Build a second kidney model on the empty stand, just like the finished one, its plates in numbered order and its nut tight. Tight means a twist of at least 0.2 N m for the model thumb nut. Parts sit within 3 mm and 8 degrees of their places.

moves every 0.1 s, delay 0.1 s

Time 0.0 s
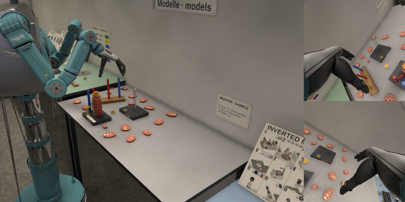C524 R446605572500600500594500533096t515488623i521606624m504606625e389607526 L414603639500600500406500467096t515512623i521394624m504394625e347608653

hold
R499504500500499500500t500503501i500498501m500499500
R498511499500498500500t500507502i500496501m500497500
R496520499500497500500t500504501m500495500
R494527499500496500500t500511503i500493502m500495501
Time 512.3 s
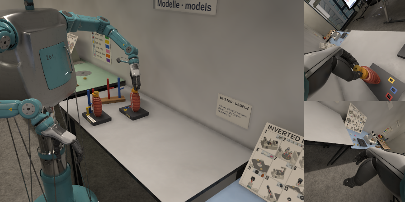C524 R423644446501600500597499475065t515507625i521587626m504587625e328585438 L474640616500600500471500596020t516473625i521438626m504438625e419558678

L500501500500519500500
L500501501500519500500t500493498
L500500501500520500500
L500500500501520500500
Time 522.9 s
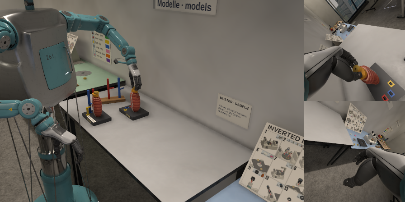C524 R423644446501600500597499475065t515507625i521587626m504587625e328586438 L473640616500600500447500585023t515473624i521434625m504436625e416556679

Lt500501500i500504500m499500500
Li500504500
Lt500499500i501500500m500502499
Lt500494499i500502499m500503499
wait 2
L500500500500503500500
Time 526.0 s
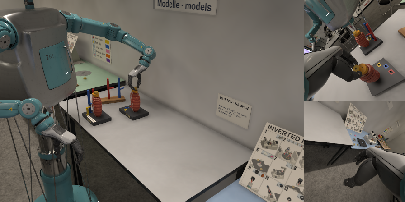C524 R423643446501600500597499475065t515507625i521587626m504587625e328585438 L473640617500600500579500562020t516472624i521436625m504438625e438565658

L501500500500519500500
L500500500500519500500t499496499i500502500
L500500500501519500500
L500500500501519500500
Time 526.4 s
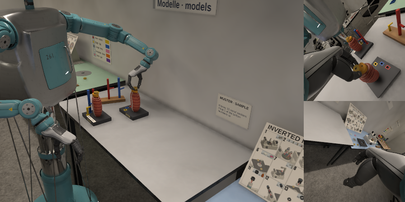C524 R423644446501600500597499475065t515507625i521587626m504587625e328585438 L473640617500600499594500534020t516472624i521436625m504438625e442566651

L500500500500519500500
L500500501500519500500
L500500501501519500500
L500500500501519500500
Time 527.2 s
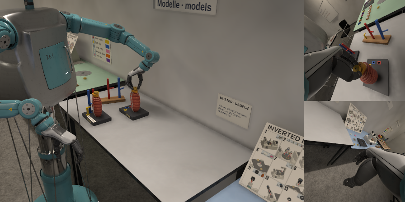C524 R423644446501600500597499475065t515507625i521587626m504587625e328585438 L473640617500600500598500478020t515472624i521436625m504438625e446565645

L500500500500519500500
L501500500500519500500
L501500500500519500500
L501500500500519500500
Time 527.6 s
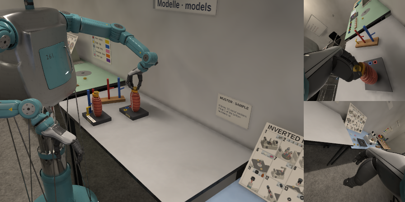C524 R423644446501600500597499475065t515507625i521587626m504587625e328585438 L473640617500600500588500452020t515472624i521436625m504438625e446564643

L500501500500519500500
L500501500500518500500
L501500500500518500500
L501500500500519500500
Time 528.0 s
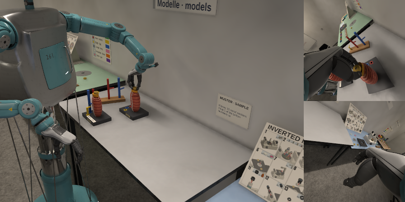C524 R423644446501600500597499475065t515507625i521587626m504587625e328585438 L474640617500600500571500430020t515472624i521436625m504438625e447563643

L501500500500519499500
L500500500500519499500
L500501500500519500500
L500500500500519500500
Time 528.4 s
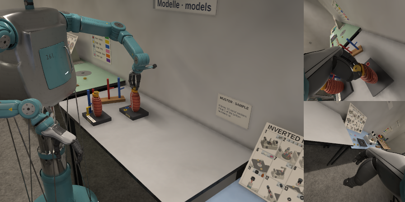C524 R423644446501600500597499475065t515507625i521587626m504587625e328585438 L474640617500600500548500413020t515472624i521436625m504438625e447562644

L500500500500519500500t501496500i500503499
L500500500500519500500
L501500499500519500500
L501500499500519500500
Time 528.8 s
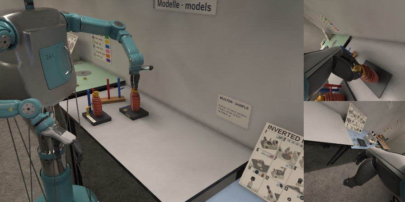C524 R423644446501600500597499475065t515507625i521587626m504587625e328585438 L474640617500600500522500402020t516472625i522436625m504438625e446560646

L501500500500518500500e500493504
L501500500500516500500t500496499i499504499
L501500500500513500500
L500500500500510500500
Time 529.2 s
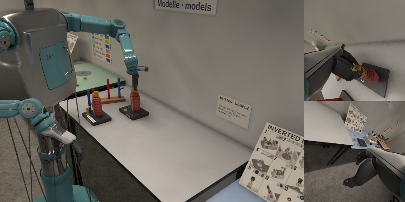C524 R423644446501600500597499475065t515507625i521587626m504587625e328586438 L474640617500600500497500400020t516472625i521436625m504438625e446558648

L500500500500507500500t500495499
Li500504499
Lt500496499i500503499m500501500
hold
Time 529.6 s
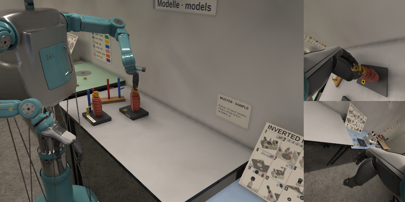C524 R423644446501600500597499475065t515507625i521587626m504587625e328585438 L474640617500600500489500401020t516472624i521436625m504438625e445558649

hold
Lt500498500i500502500
Lt500500501i500500501m500500499
Lt500501500i500499500m500499500
Lt500502500i500498500m500498500
Lt500502499i500498499m500497500
Lt500503500i500497500m500497500
Lt500506500i500493500m500491500
hold
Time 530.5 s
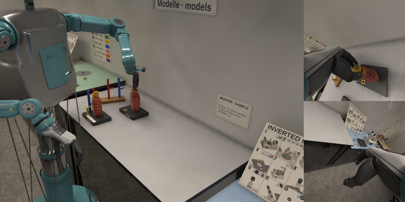C524 R423644446501600500597499475065t515507625i521587626m504587625e328586438 L474640617500600500489500401030t516476625i521431625m504433625e445558649

Lm500494500
hold
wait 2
L500499500500499500500
L500497500500497500500
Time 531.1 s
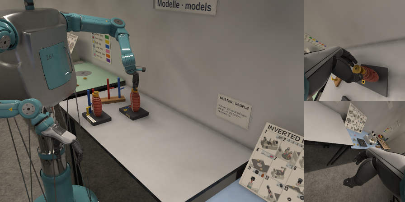C524 R423644446501600500597499475065t515507625i521587626m504587625e328586438 L474640617500600500489500401038t515480625i521427625m504427625e445558649

L499497500500493500500
L499499499500489500500
L500500500500482500500
L500500500500474500500
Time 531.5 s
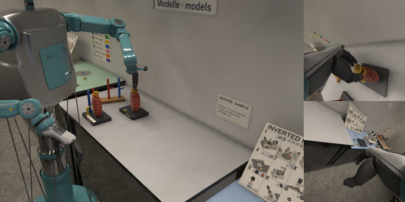C524 R423644446501600500597499475065t515507625i521587626m504587625e328586438 L473639617500600500502500400038t515480625i521427625m504427625e446558648

L500500500500466500500
L500500500500460500500
L500500500500457500500
L500500500500455500500
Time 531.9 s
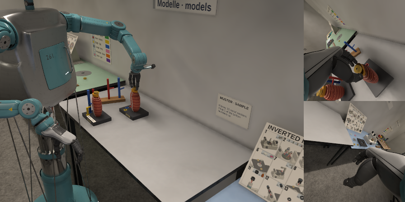C524 R423644446501600500597499475065t515507625i521587626m504587625e328586438 L473639617500600500558500419038t515480625i521427625m504427625e447562644

L500500500500455500500
L500500500500456500500
L500500500500456500500
L500500500500455500500
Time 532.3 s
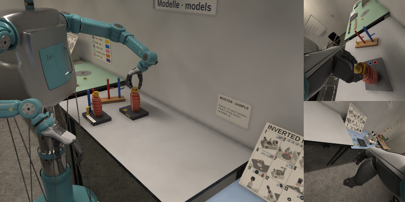C524 R423644446501600500597499475065t515507625i521587626m504587625e328586438 L473639616500600500596500472038t515480625i521427625m504427625e446565645

L500500501499455500500
L500501501499456500500
L500500500500456500500e487498523
L500500500500455500500e484496527
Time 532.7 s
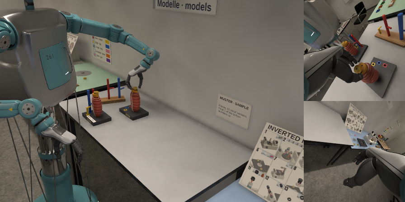C524 R423644446501600500597499475065t515507625i521587626m504587625e328585438 L473639616500600500593500537038t515480625i521427625m504427625e441566653

L500500500500455500500
L500500500499455500500
L499500500499455499500
L499500500500456499500
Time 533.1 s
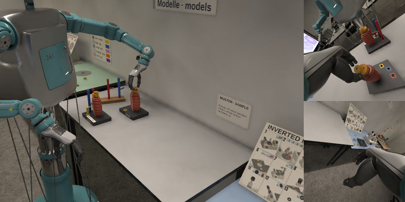C524 R423644446501600500597499475065t515507625i521587626m504587625e328586438 L474639616500600500550500587038t515480625i521427625m504427625e432564666

L499500500500456500500
L500500500499455500500
L499500500499458499500
L499500500500463499500
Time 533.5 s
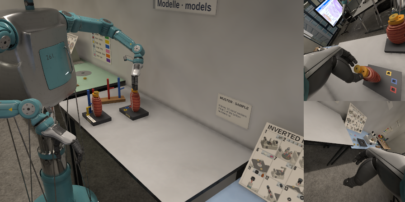C524 R423644446501600500597499475065t515507625i521587626m504587625e328586438 L474639617500600501487499599038t515480625i521427625m504427625e421560676

L499501500500470499500
L499501499499477500500
L499501498499483500500
L500502499500489500500
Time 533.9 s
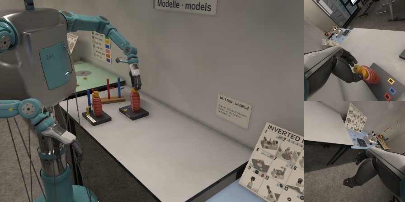C524 R423644446501600500597499475065t515507625i521587626m504587625e328586438 L474640616500600500453500588038t515480625i521427625m504427625e417557679

L499502499500493500500
L499501499500496500500
hold
hold
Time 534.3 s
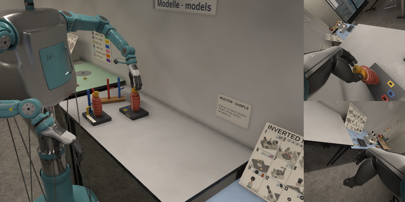C524 R423644446501600500597499475065t515507625i521587626m504587625e328586438 L473640616500600500447500585038t515480625i521427625m504427625e416557679

hold
Lt500493500i500505500m500505500
hold
Lt500493500i500505500m500505500
Lt500494500i500506500m500505500
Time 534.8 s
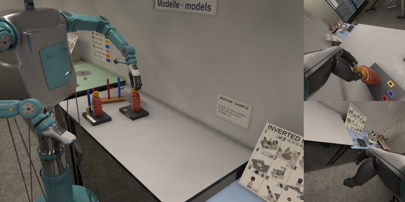C524 R423644446501600500597499475065t515507625i521587626m504587625e328586438 L473640616500600500447500585028t516474625i521431625m504431625e416557679

Lt499495500i500505500m500505500
Lt499500500i500506500m500505500
Li500501500m500505500
Lt500494498i500503499m500501499
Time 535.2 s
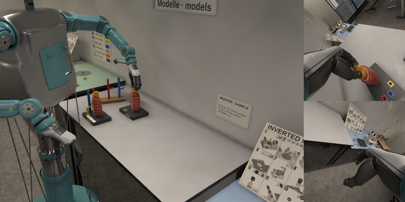C524 R423644446501600500597499475065t515507625i521587626m504587625e328586438 L473640616500600500447500585022t515473625i521436626m504436626e416557679

Lt501489498i500504499
Lt501491498i500503499
Lm500501499
Lt500494499
hold
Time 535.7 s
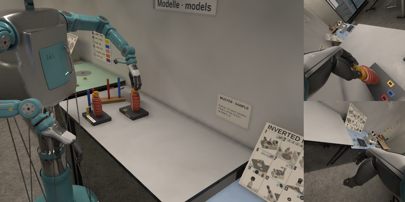C524 R423644446501600500597499475065t515507625i521587626m504587625e328586438 L473640616500600501447500585020t515471625i521436625m504435625e416557679

hold
L501500500500503500500
L501500500500506500500
L500500500500510500500
L500500500500513500500t500493498
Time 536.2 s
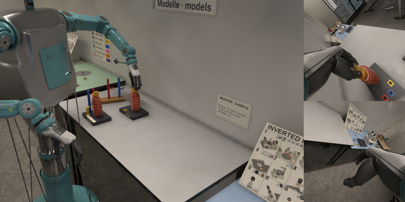C524 R423644446501600500597499475065t515507625i521587626m504587625e328586438 L473640616500600501452499588020t516471625i521436625m504435625e417557679

L501501500500516500500i499504499m500502500
L501500499500518500500t499492498
L501500499499520500500t498493498
L501500500499520500500
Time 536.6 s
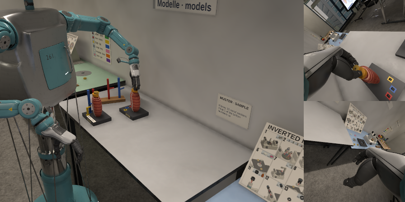C524 R423643446501600500597499475065t515507625i521587626m504587625e328586438 L473640616500600500474500597019t517470625i521437625m504436625e419559677

L501500500500519500500i500503499
L501500500501519500500e512502491
L502500500500519500500
L501500500500520500500
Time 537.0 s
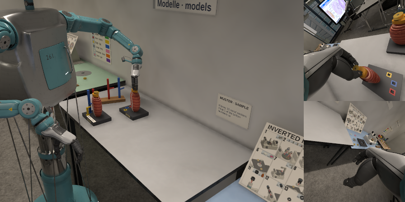C524 R423643446501600500597499475065t515507625i521587626m504587625e328586438 L473640617500600500502500600019t517470625i521437625m504436625e424561674

L501500500500520500500
L501500499500519500500t497493498
L501500499500519500500
L501500499501519500500
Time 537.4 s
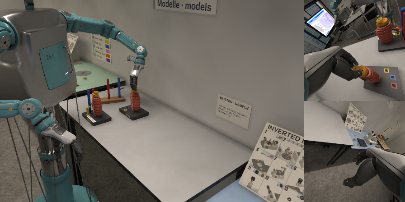C524 R423644446501600500597499475065t515507625i521587626m504587625e328586438 L473640617500600500527500596019t517470625i521437625m504436625e427562670

L501500499501519500500
L501500499500520499500
L500500499500520500500t496493498
L500500499501519500500
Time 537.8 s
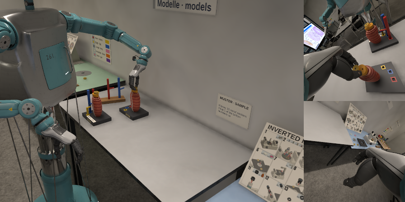C524 R423643446501600500597499475065t515507625i521587626m504587625e328586438 L473640617501600499555500583019t517470624i521437625m504436625e433565664

L501500499501519500500
L501500499500520500500
L501500498500520500500
L501500498501520500500
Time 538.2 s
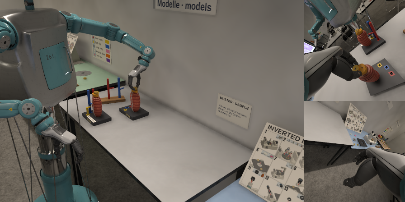C524 R423643446501600500597499475065t515507625i521587626m504587625e328586438 L473640617500600499576500565019t516470624i521437625m504436625e437566658

L501500498501519500500
L501499498500519500500
L500499498500520500500
L500499498500520500500
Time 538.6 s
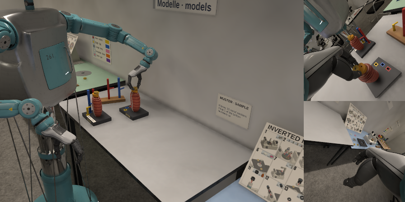C524 R423643446501600500597499475065t515507625i521587626m504587625e328586438 L473640617500600499591500541019t516470624i521437625m504436625e441566653

L500500498501520500500
L500500498501519500500
L500500498500519500500
L500500498500520500500
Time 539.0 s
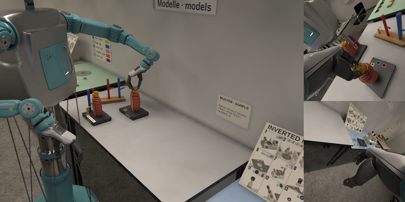C524 R423644446501600500597499475065t515507625i521587626m504587625e328586438 L473640617500600500599500514019t516470624i521437625m504436625e443566649

L499500498500520500500
L499500498501520500500
L499500498501519500500
L499500498500519500500
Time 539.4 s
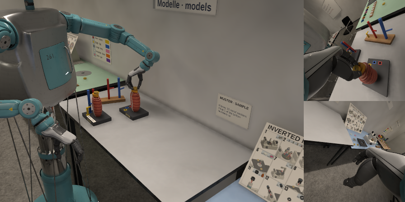C524 R423644446501600500597499475065t515507625i521587626m504587625e328586438 L474640617500600500599500486019t516471624i521437625m504436625e445566646

L499500498500520500500
L499500498500520500500e504494495
L499500498500520500500
L499500498500520500500
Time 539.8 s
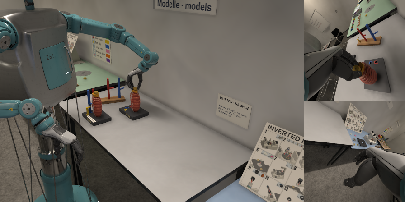C524 R423644446501600500597499475065t515507625i521587626m504587625e328586438 L474640617500600500591500459019t516471624i521437625m504436625e446564644

L499500498501520500500m501502498
L499500498501519500500
L498500499500519500500
L498500499500520500500
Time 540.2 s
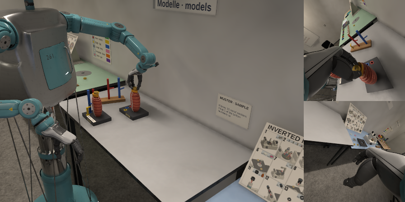C524 R423644446501600500597499475065t515507625i521587626m504587625e328586438 L474640617500600500576500435019t516470624i521437625m505436624e447563643

L499500499500520500500
L499500499500520500500
L498500499500519500500
L498500499501519500500
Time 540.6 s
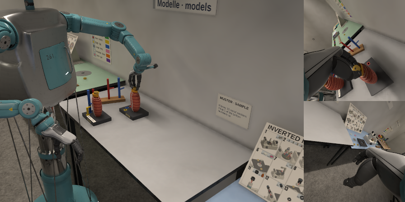C524 R423644446501600500597499475065t515507625i521587626m504587625e328586438 L474640617500600499555499416019t516470624i521437625m505436624e447562644

L498500499501519500500
L498500499500520500500
L498500500500520500500
L499499500500519500500
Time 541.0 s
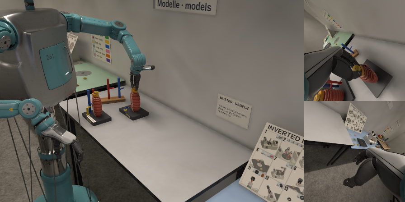C524 R423644446501600500597499475065t515507625i521587626m504587625e328586438 L474640617500600500529500404019t516470624i521437625m505435624e447560645

L499500500500519500500
L499500500500519500500
L498500500500517500500
L498500500500514500500
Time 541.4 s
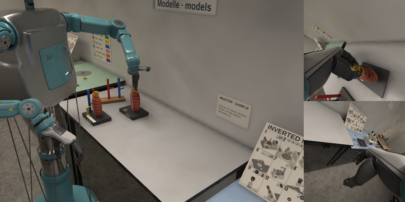C524 R423644446501600500597499475065t515507625i521587626m504587625e328586438 L474640617500600500503500400019t515470624i521437625m505435624e446559647

L498500500500510500500
L498500500500507500500
hold
hold
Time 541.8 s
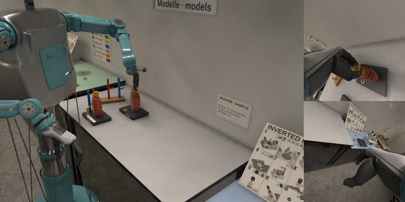C524 R423644446501600500597499475065t515507625i521587626m504587625e328586438 L474640616500600500489500401019t515470624i521436625m505435624e446558648

Lt498495499i500503499m500502500
Lt499498500i500501500m500501500
Lt500501500i500499500m500499500
L499500501t500501500i500499500
Lt500502500i500498500m500498500
Lt500503500i500498500m500497500
Lt500507500i500494500m500494500
Lt500507500i500493500m500494500
